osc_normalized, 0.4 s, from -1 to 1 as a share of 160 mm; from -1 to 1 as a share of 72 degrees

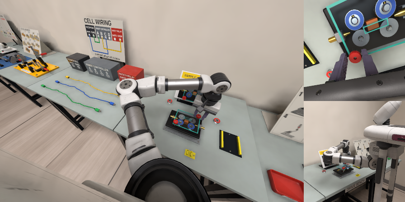R 636 -132 90, 0 0 -100, 28 96 1, 31. Base. Camera 247 23 553, 66 20 -72, 29 -96 0

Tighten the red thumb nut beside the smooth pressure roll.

[0.007, -0.002, 0.003, -0.004, -0.002, 0.618, 0.43, 0.000, 0.000, 0.000]
